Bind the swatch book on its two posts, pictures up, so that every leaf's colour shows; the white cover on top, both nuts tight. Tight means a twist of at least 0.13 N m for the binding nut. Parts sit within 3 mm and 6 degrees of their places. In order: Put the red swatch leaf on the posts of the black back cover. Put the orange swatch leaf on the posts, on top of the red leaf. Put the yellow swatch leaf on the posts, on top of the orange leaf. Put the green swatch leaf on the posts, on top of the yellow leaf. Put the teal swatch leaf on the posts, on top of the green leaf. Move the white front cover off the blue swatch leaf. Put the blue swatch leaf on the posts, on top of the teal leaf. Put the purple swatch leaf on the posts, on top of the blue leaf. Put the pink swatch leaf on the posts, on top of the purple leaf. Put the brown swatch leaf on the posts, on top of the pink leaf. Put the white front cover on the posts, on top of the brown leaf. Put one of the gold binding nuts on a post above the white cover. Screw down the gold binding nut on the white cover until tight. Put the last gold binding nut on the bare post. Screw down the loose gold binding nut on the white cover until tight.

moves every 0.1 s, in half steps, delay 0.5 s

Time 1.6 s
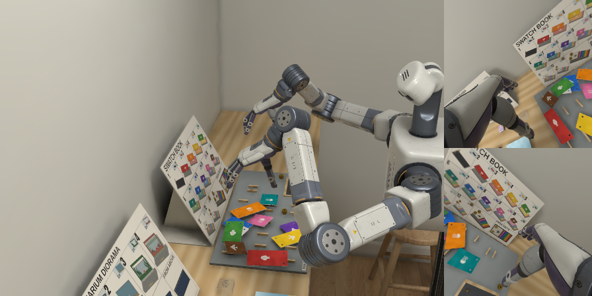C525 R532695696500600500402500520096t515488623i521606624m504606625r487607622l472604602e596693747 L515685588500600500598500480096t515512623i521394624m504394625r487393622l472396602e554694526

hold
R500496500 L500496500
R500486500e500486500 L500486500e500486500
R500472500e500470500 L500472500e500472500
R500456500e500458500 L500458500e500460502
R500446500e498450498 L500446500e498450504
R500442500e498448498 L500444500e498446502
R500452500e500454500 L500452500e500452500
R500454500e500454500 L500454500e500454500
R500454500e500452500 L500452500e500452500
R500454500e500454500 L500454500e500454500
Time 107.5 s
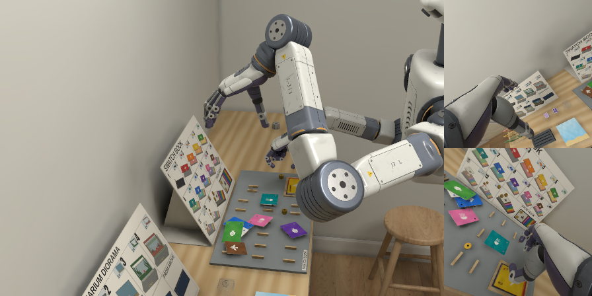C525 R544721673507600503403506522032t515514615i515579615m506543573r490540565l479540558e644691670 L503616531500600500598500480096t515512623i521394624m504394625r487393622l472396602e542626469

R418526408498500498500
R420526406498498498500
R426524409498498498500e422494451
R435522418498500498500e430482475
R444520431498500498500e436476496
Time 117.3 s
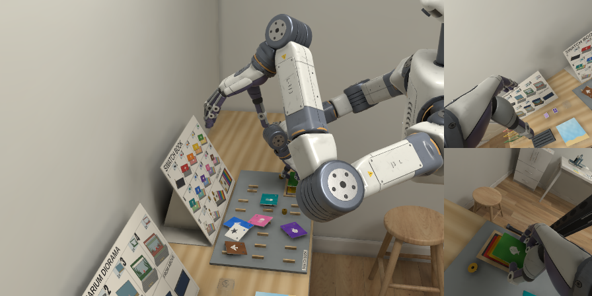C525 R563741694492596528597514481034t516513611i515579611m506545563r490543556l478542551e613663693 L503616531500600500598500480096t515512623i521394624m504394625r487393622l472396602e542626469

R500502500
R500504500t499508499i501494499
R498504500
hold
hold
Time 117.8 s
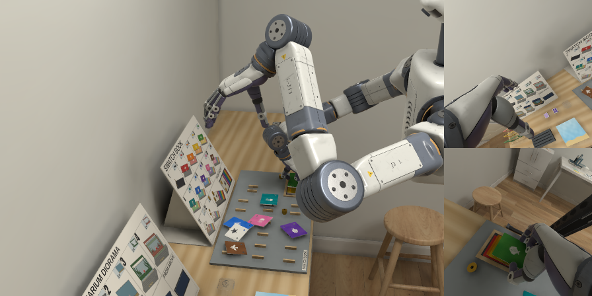C525 R563742694492596528597514481034t516513611i515579611m506545563r490543556l478542551e613663693 L503616531500600500598500480096t515512623i521394624m504394625r487393622l472396602e542626469

R500500500
hold
hold
R500506500498500500500
R500512500496500500500
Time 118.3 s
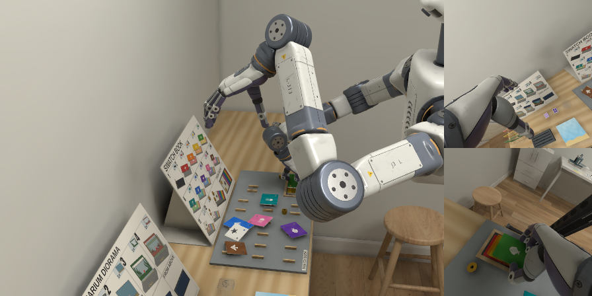C525 R562743694492596528597514481033t515514611i515579612m506545563r490543556l478542551e613663693 L503616531500600500598500480096t515512623i521394624m504394625r487393622l472396602e542626469

R502516502494500501500
R502516502494500501500
R500514502496500502500
R500510500t501506499i501495499
R500508500t500502500i500498500
R500508500500500500500t500499502i500501502
Rt500497505i500503506
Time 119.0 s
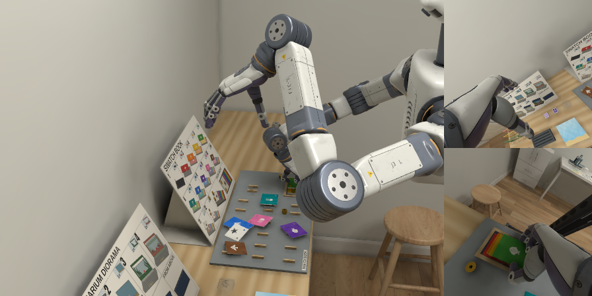C525 R563746694492596525597513481033t515513611i515579612m506545563r490543556l478542551e613664692 L503616531500600500598500480096t515512623i521394624m504394625r487393622l472396602e542626469

Rt500497505i500504506
Rt500498504
Ri500501502
Rt500499502
R498504500t500499501
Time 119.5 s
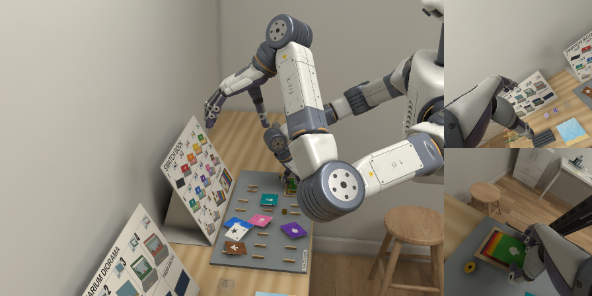C525 R563746694491597523597513481036t515512613i515580614m506545563r490543555l478542551e613664692 L503616531500600500598500480096t515512623i521394624m504394625r487393622l472396602e542626469

R500496500
R500484500
R496460498500500500500
R489444491498500500500t500500497i500501497m500498512r501497511l501498509
R472448481494500497500t500503499i500499500m500498511r501497510l501498508
R453464469490498495500t500500498i500501498m500499510l501498507e451488489
R428482453485498491500l500500502e418486472
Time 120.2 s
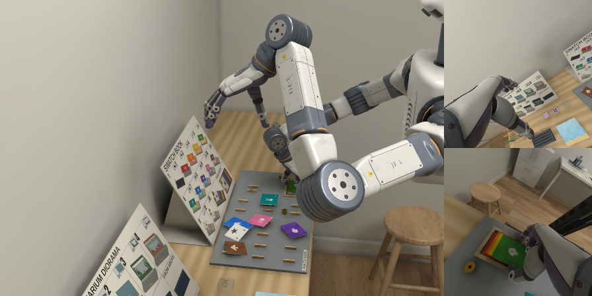C525 R563745694491597523597513481040t515509618i515583619m506545563r490543556l478542551e614664693 L503616531500600500598500480096t515512623i521394624m504394625r487393622l472396602e542626469

R413492444483498490500l500500501e400488456
R413498442483498490500e401494447
R426500449485496493500e412490448
R444504459488498495500
R461510470492498497500
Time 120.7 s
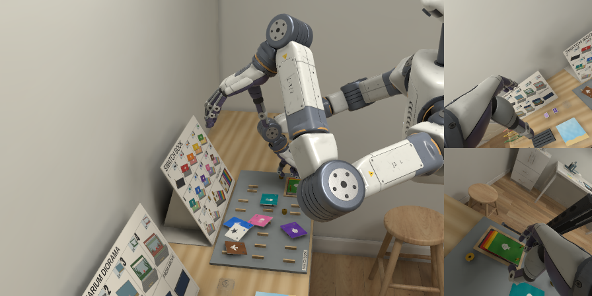C525 R554735688494598517598509481038t515510616i515584617m506543574r491540566l479539559e606660692 L504616531500600500598500480096t515512623i521394624m504394625r487393622l472396602e542626469

R478518482494498497500
R485520491
R492518495498500500500
R498512498
hold
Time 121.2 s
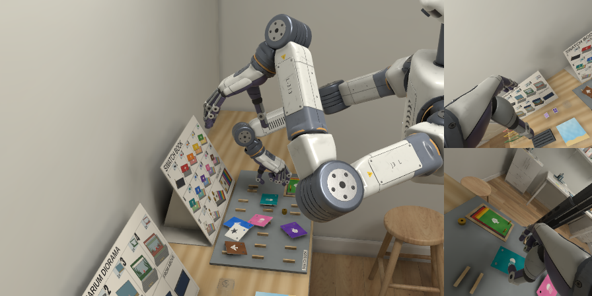C525 R538736675500600505598501482039t515509616i515584616m506543575r491540566l479539559e586659679 L503616531500600500598500480096t515512623i521394624m504394625r487393622l472396602e542626469

R500502502
hold
hold
hold
R500512500
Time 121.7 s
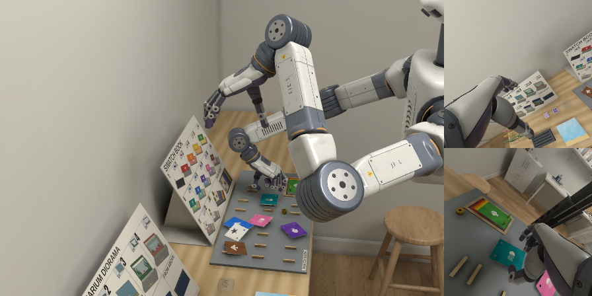C525 R536739674501600504598500482039t515509616i515584616m506543575r491540566l479539559e583660675 L503616531500600500598500480096t515512623i521394624m504394625r487393622l472396602e542626469

R502524502
R502534502
R502536502
R500534500
R500528498
R498518498
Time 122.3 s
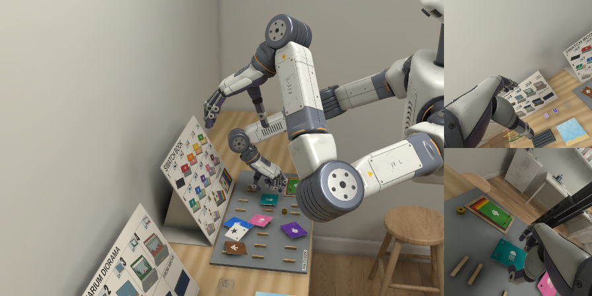C525 R536742674501600504598500482039t515509616i515584616m506543575r491540566l479539559e583661674 L503616531500600500598500480096t515512623i521394624m504394625r487393622l472396602e542626469

R500512498
R500506500
hold
hold
Rt500503496i500495492
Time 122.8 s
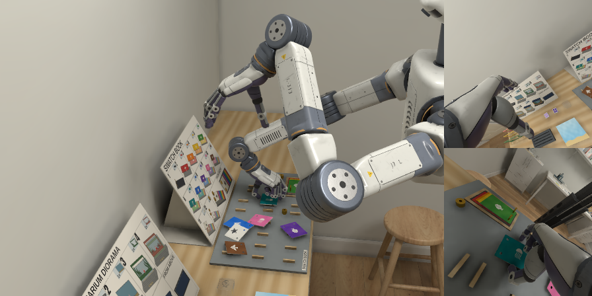C525 R536749674501600504598500482039t515509616i515584616m506543575r491540566l479539559e580664669 L503616531500600500598500480096t515512623i521394624m504394625r487393622l472396602e542626469

Rt500505493
Rt500505493i500495493
Rt500501502i500499503m500500499
R500496500t499502504i500496503m500500498r499501499l500500499
R500494500t500504504i501494502m500500497r500500497l500500497
R500496500t500506499i501493498m500500497l501500497
